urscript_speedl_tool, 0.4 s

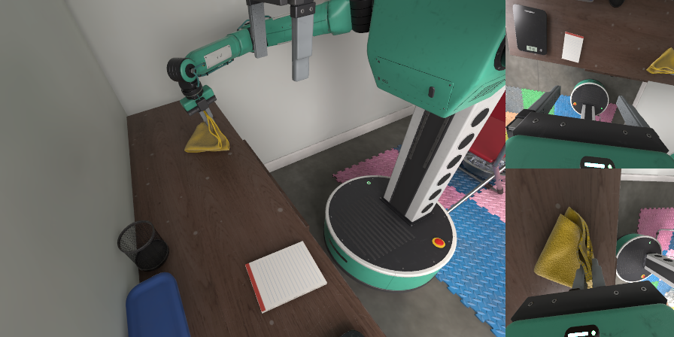R -219 464 768, 16 98 10, 84 -19 52, 9. L 22 128 367, 0 100 -2, -41 1 91, 110. Camera 1342, -8 68 73, 99 12 0

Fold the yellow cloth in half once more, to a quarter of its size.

speedl(in_tool([-0.005, 0.046, 0.098, 0.22, -0.02, -0.01]), a=5) # right
rq_move(255) # right
speedl(in_tool([-0.001, 0.001, 0.000, 0.00, 0.00, 0.00]), a=5) # left
rq_move(0) # left
